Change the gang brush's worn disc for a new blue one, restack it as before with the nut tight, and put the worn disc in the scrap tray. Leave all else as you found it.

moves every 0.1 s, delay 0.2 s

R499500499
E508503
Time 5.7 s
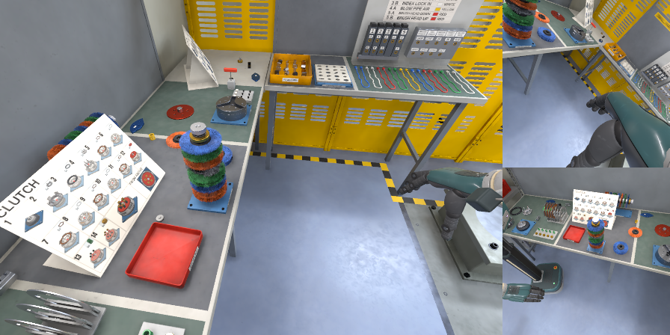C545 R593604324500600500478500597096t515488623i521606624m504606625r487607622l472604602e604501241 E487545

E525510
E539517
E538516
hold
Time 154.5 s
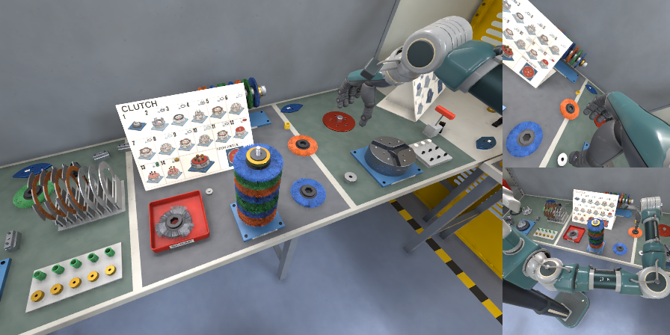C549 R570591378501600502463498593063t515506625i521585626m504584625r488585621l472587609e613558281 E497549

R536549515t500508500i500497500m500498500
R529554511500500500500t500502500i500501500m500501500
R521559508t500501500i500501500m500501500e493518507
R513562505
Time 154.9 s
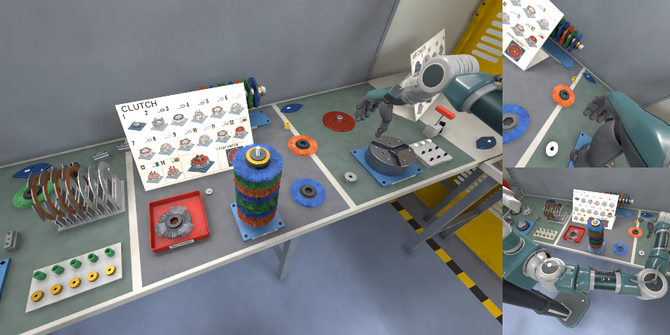C549 R588612385500600501463499593058t515510624i521583625m504583626r488585621l472587609e612565282 E497549

R507564502500500500500
R502564500
R499557499
R498548498
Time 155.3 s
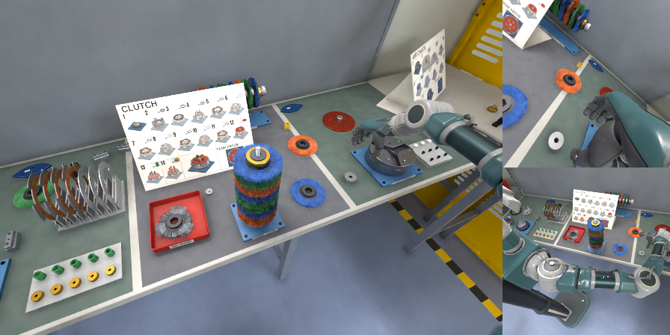C549 R592640388499600500463499593060t515509624i521584625m504584625r488585621l472587609e607575285 E497549

R498535498
R499523498
R499511498
hold
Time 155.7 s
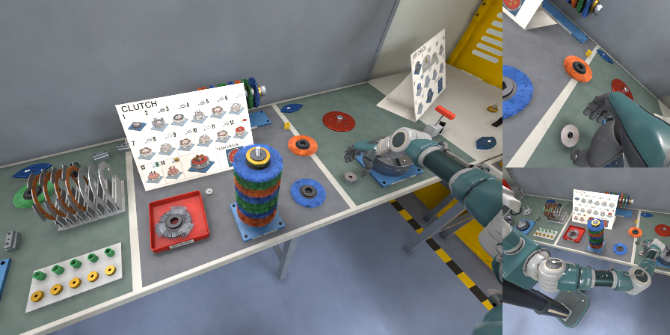C549 R592657387500600501464499593060t515509624i521584625m504584625r488585621l472587609e603583287 E497549

R498498499
hold
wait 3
R498498498
Re499497503
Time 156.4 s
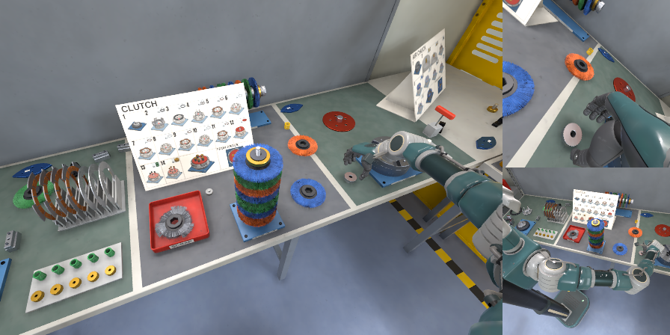C549 R592658387500600501464499593060t515509624i521584625m504584625r488585621l472587609e602584287 E497549

hold
R499498499
hold
R498503498t500503500i500498500m500499500r500498500l500499500
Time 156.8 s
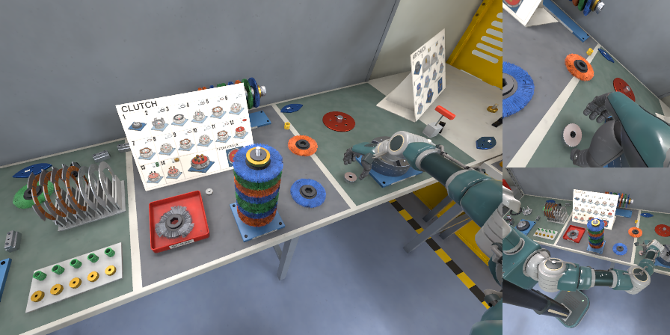C549 R592657388500600501464499593060t515509624i521584625m504584625r488585621l472587609e603582288 E497549

R497510498499500500500t500508500i500496500m500498500
R497516498t500503500i500499500m500499500
R498518498t500499500
R498517498
R498514498
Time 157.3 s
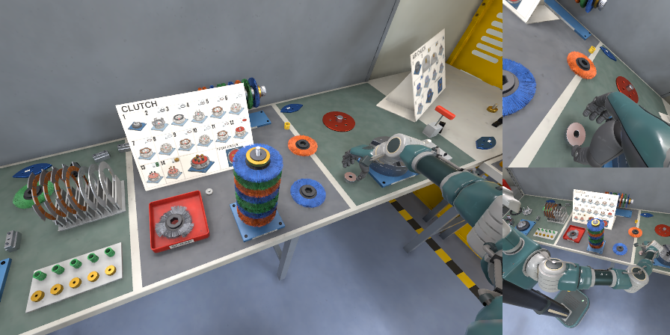C549 R592663387500600500464500593054t515514624i521582625m504583626r488583622l472585609e600586289 E497549

R499510498t500499500
R499504499t500499500
hold
hold
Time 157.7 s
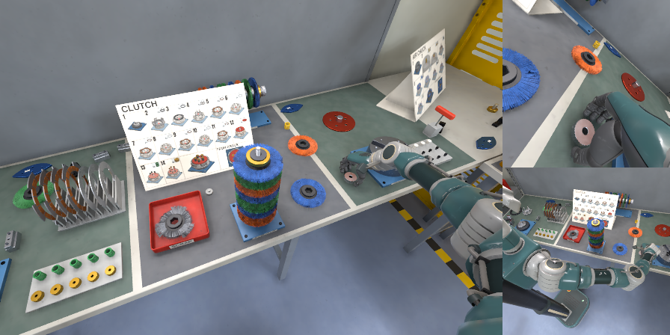C549 R592669387500600500464500593056t515512624i521583625m504583626r488583622l472585609e597589290 E497549

Rt500505500i500495500m500495500r500495500l500495500
hold
Rt500505500i500495500m500495500r500495500l500495500
Rt500504500i500495500m500495500r500495500l500495500
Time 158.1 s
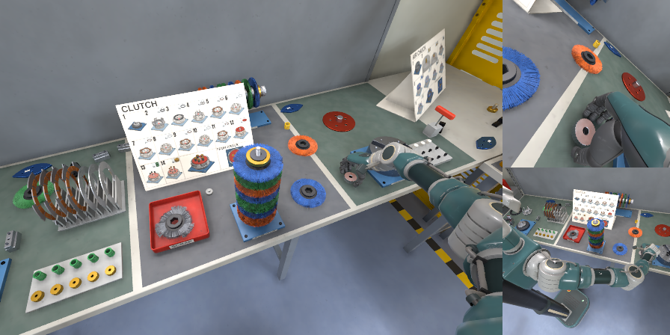C549 R592669387500600500464500593049t515515624i521579625m504579626r488580622l472581609e597589290 E497549

Rt500504500i500495500m500495500r500495500l500495500
Rt500499500i500495500m500494500r500495500l500495500
Ri500495500m500494500r500495500l500495500
Ri501500500m500494500r500495500l500495500
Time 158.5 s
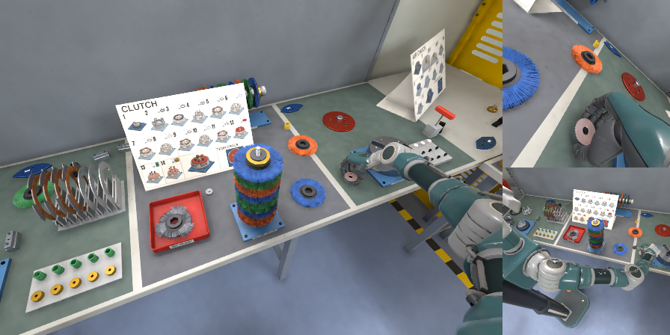C549 R592669387500600500464500593041t515517624i521573625m504573626r488573622l472575609e597589290 E497549

Rt500506499i500498499m500499499r500495500l500495500
Rt501519497i500492498m500497498l500497500
Rt502528493i499487497m500494497
Rt502523495i499489498
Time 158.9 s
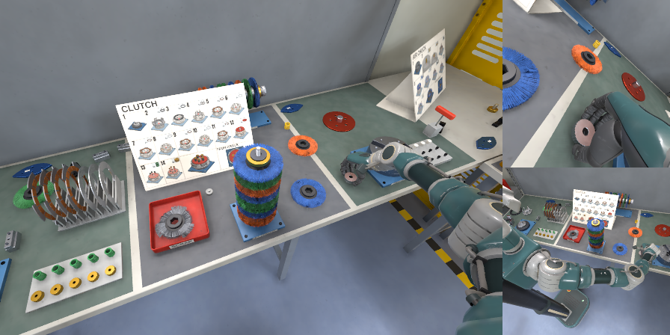C549 R592669387500600500464500593038t515518624i521571625m504571625r488567622l472569609e597589290 E497549

Rt502521496i499487498m500491498r500498500l500499500
hold
Ri500487497r500499500l500499500
hold
hold
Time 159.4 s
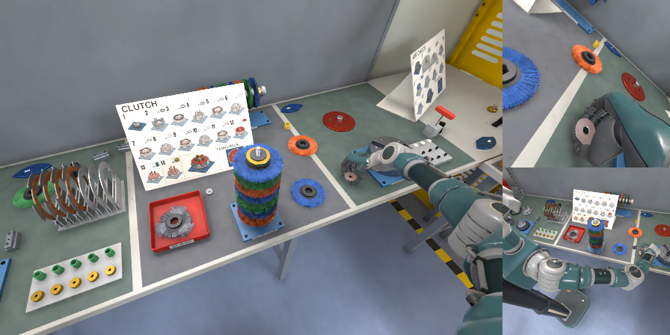C549 R592669387500600500464500593037t515519624i521571625m503570626r488565622l472568609e597589290 E497549

hold
hold
R499499497
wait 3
R499493498
R499485498
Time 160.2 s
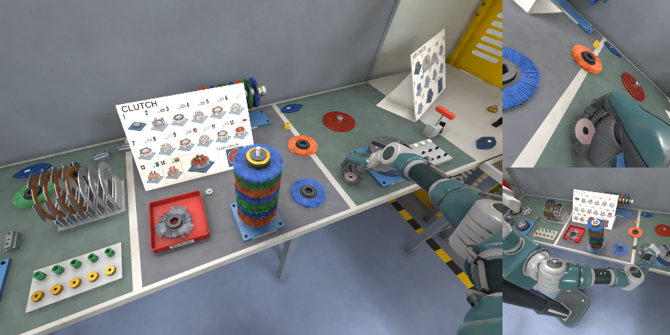C549 R592669387500600500464500593037t515519624i521571625m503570626r488565622l472568609e597589290 E497549

R499473499500499500500t501523495i499487497
R499463499500498500500t500521495i499488497m501492497
R499455499500497500500t501524494i499486496
R499451499500496500500t502527493i499484496m501491497e512477497
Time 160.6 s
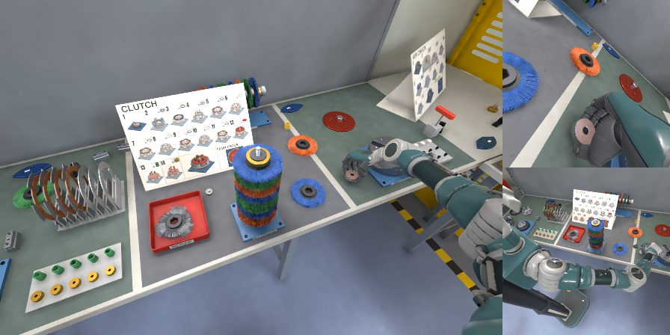C549 R592661387500600500463500593037t515519624i521571625m503570626r488565622l472568609e602584288 E497549

R499449499500495500500t502530491i499483495m501489496
R498449499500494500500
R497450498500493500500
R496450497500493500500
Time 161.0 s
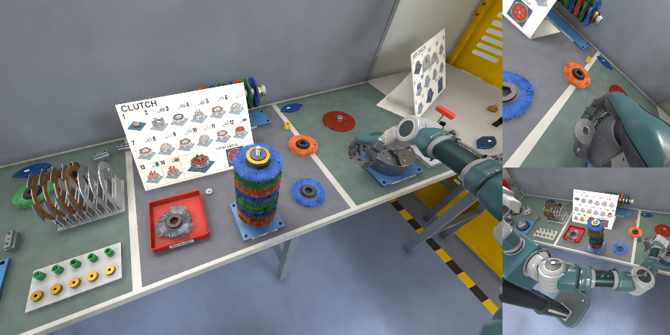C549 R592640387500600500457500590036t514520624i521571625m504571626r488565622l472568609e607574286 E497549

R492450496500493500500
R489451494499492500500e501483503
R485452493499491500500e500482503
R481454491500490500500
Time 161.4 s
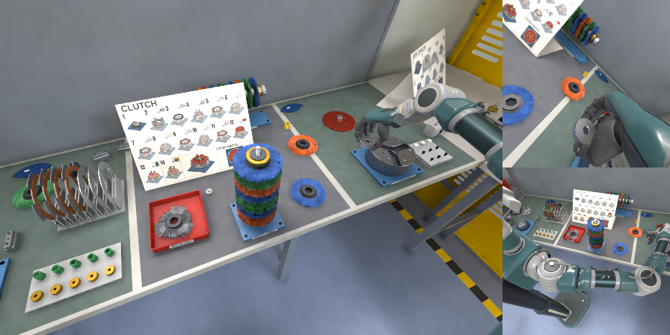C549 R590619386500600500447500585036t514520624i521571625m504571626r488565622l472568609e609567285 E497549

R477458489500489500500
R472460487500487500500
R463462483500485500500
R454464479500483500500
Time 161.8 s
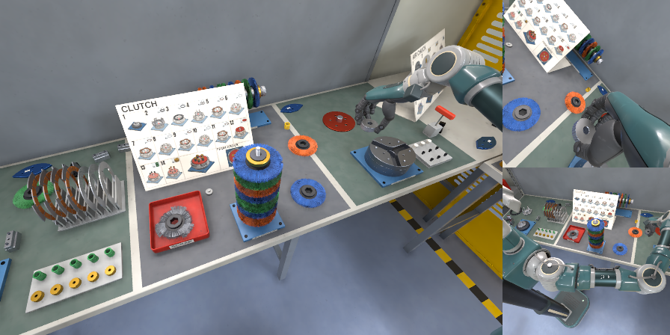C549 R581601382500600500434500575036t514520624i521571625m504571626r488565622l472568609e610561286 E497549

R447471476499482500500e495491507
R442478474499481500500e493493509
R440485473499481500500e491498511
R439491472500481501500e490501512
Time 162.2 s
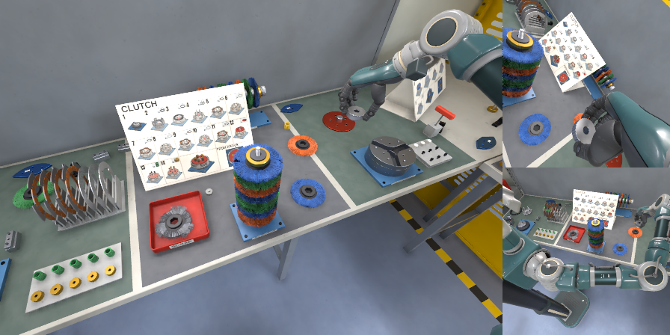C549 R561587373501600500417500556036t514520624i521571625m504571626r488565622l472568609e608558288 E497549

R438496471500481501500e487501515
R438498472500482500500e485501516
R438499472499482500500e481503519
R440499472499483501500e478501521
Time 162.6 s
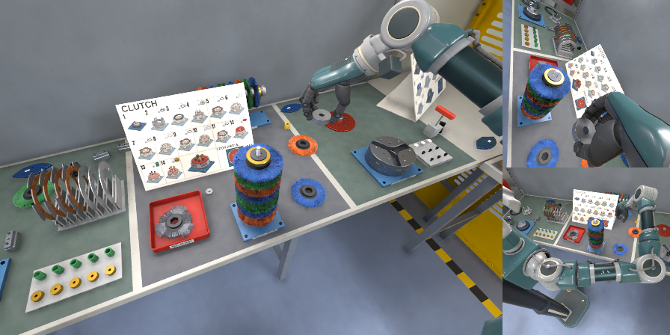C549 R535584361501600500405500530036t514520624i521571625m504571626r488565622l472568609e603558294 E497549

R446499475500484501500
R455500479500487500500
R469505485500491500500t503529492i500482495
R483510491500495500500
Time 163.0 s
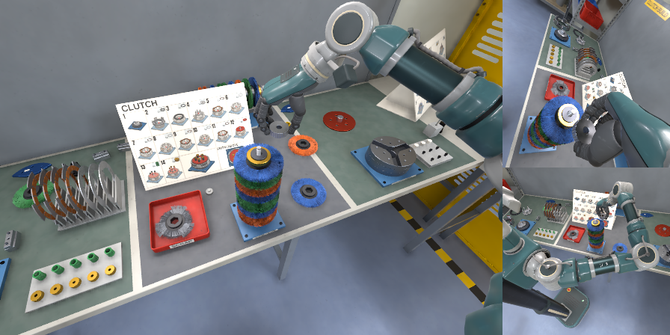C549 R511584350500600500400500506036t514520624i521571625m504571626r488565622l472568609e593558302 E497549

R494508495
R498502498500500501500
R499499499
hold
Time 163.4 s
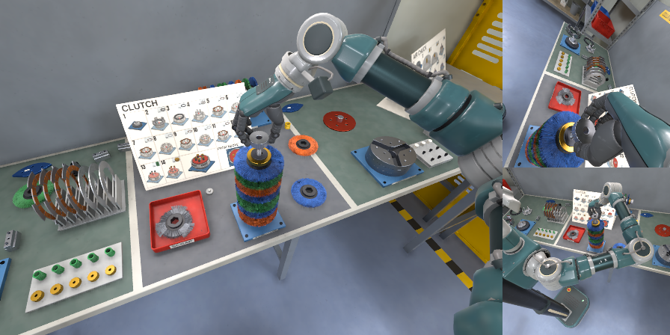C549 R505587347501600500400501499036t514520624i522571625m504571626r488565622l472568609e591560304 E497549

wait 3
R499500499
Rt504529492m500489497
hold
hold
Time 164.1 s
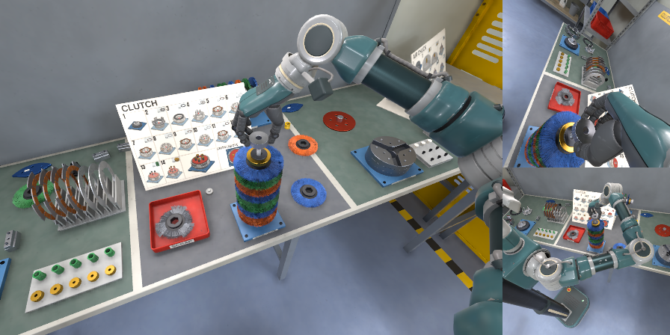C549 R505587348500600500400500499036t514520624i522571625m504571626r488565622l472568609e591560304 E497549

R499503499
R499506500
R499506500
R499505499
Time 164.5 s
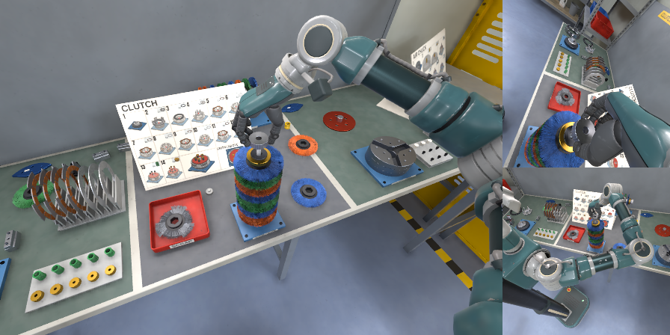C549 R505589348500600500400500499036t515520624i522571625m504571626r488565622l472568609e591561304 E497549

R499504498
R499504499
R499502499
hold
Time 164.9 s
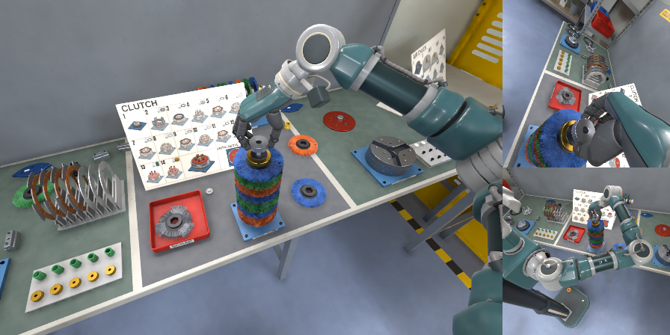C549 R505591348500600500400500499036t515520624i522571625m504571626r488565622l472568609e592562304 E497549

hold
R499503498
R499507498
hold
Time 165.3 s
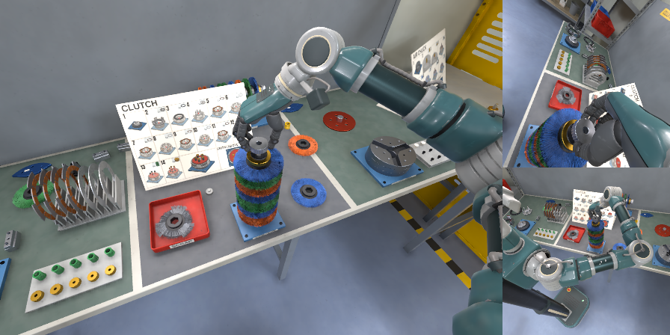C549 R505592348500600500400500499036t515520624i522571625m504571626r488565622l472568609e592562303 E497549

R499502499
hold
hold
R499499499500500500500
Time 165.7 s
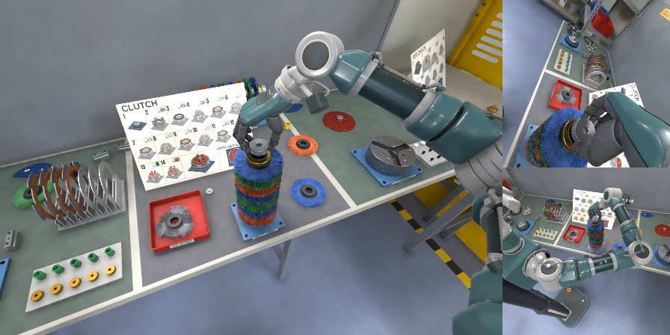C549 R505593348500600500400500500036t516520624i522571625m504571626r488565622l472568609e592563304 E497549

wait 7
Rt501521495i499487497m500493498
Rt500506499i500496499m500498499
Rt500499500i500501500m500501500r500501500l500501500
Rt500499500i500501500m500501500r500502500l500502500
Rt500499500i500502500m500502500r500503500l500503500
Rt500498500i500502500m500502500r500503500l500503500
Rt500495500i500506500m500507500r500508500l500508500
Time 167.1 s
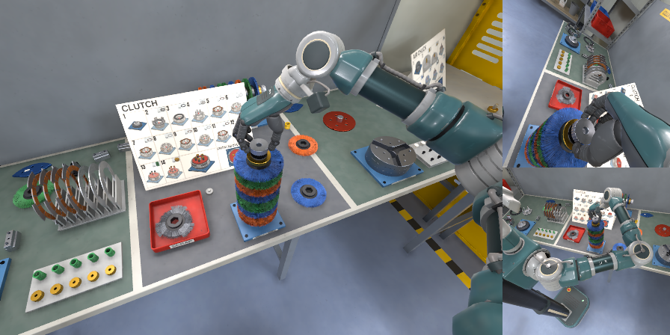C549 R505593348500600500400500500041t516517624i522574625m504573626r488567622l472570609e592563303 E497549

Rt500494500i499508500m500508500r500512500l500513500
Rt500496500i499505500r500511500
Rt500499500m500503499
hold
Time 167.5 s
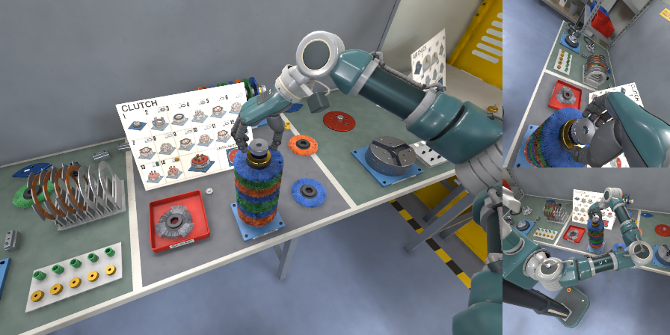C549 R505593348500600500400500500054t515512624i521581625m504581626r488579622l472582609e592563303 E497549

hold
R497500498
R492501499
R486502498500500499500
R483503494
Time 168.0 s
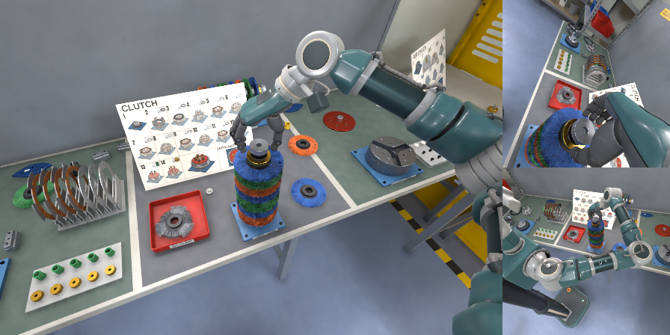C549 R504593348500600500400500500054t515512624i521581625m504582625r488581622l472584609e591563304 E497549

R481502490t500504500
R481502490t501510500
R481501492t502516500
R480501498t499520500
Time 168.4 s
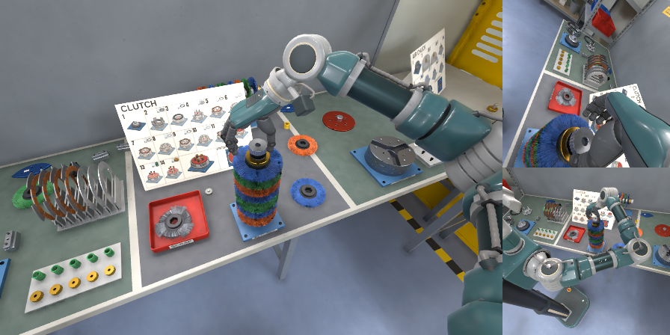C549 R499594346501600500400501500067t515499624i521581625m504582625r488581622l472584609e587563306 E497549

R481501506t495522499
R487501513t491522499
R495502517t489514499
R504502516t487504499
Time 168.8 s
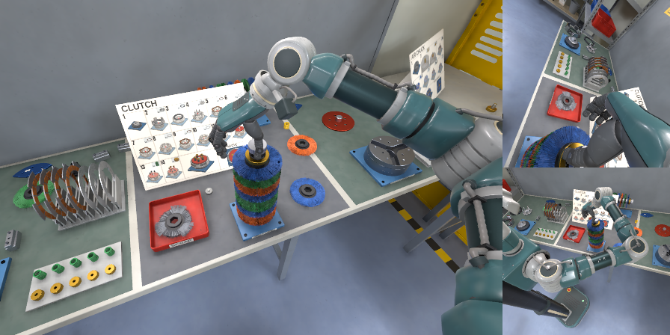C549 R492594347501600500400501500051t525516624i521581625m504582625r488581622l472584609e583563310 E497549

R509501511t490497500
R511500506t492492501
R512500502t497489502
R512500497t500486502
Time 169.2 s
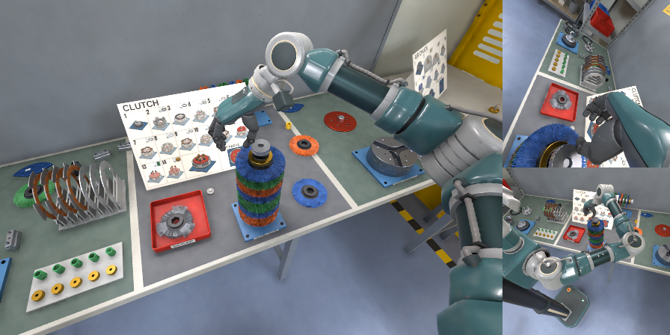C549 R494594351501600500400501500039t510528622i521581625m504582625r488581622l472584609e583563309 E497549

R511501491t503485502
R508501486t507485501e512497493
R504500482t511488501e510498494
R497499481t515495502
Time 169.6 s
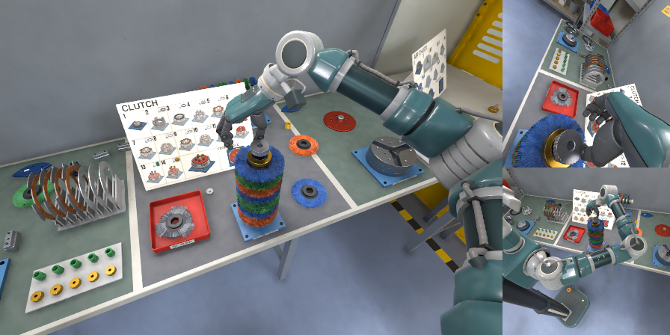C549 R499594351500600500400500499051t501515623i521581625m504582625r488581622l472584609e587563306 E497549

R490499483t518502502
R484500488t518508502
R481500494t513514501
R482500502t504518500
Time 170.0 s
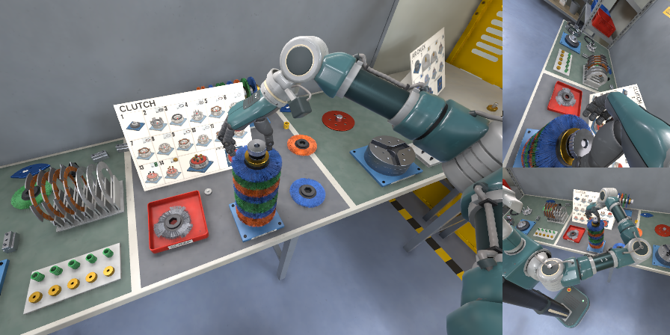C549 R497594345501600500400501499069t515497624i521581625m504582625r488581622l472584609e586563306 E497549

R487500509t497518500
R493501514t492515500
R500501516t490508500
R506502514t488501500
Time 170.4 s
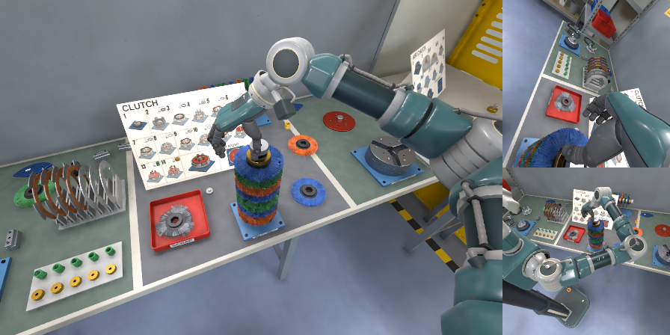C549 R492594347501600500400501500051t530516624i521581625m504582625r488581622l472584609e583563310 E497549

R510502511t487494501
R513502506t488488501
R515502501t490483502
R515502495t495480502
